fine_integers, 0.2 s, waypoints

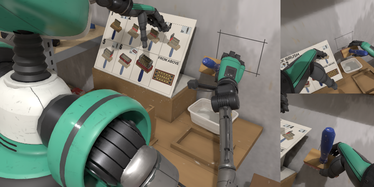R 653 -160 247, 75 46 -49, 54 1 84, 54, tips 16 9 125, 21 78 125, 4 78 125, -12 79 121, -28 78 110. L 529 35 357, 18 -35 -92, -98 1 -20, 96, tips 15 12 123, 21 -104 125, 4 -106 126, -12 -107 122, -28 -105 102. Base. Camera -203 -494 692, 66 54 -53, 63 -78 -1
65313,-16011,24704,14741,19327,13323,5440,1609,885,12466,2071,7802,12531,410,7848,12478,-1213,7861,12093,-2788,7776,10951,52901,3459,35698,20446,-21524,5887,9600,1490,1242,12293,2116,-10399,12481,370,-10618,12563,-1248,-10671,12159,-2784,-10460,10205,0,0,0

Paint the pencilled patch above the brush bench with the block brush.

66719,-16163,26304,12783,18088,14262,3964,1578,3965,11969,2074,6283,12326,479,7223,12408,-1167,7618,12127,-2777,7878,10966,52812,3431,35772,20376,-21467,5923,9600,1503,1222,12239,2097,-10470,12478,374,-10593,12557,-1255,-10638,12172,-2812,-10432,10218,21,1,0
